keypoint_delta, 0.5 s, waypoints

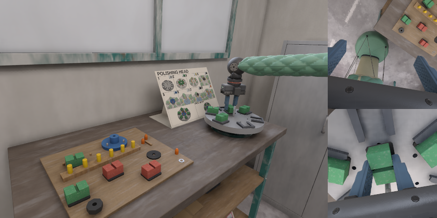R 354 301 910, 0 100 0, 99 0 16, 32. L -282 -131 251, 0 100 0, 46 0 89, 110. Camera 401, 1 33 94, 100 -4 0

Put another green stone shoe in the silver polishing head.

R499509503511499503487499499 L500500500500500500500500500
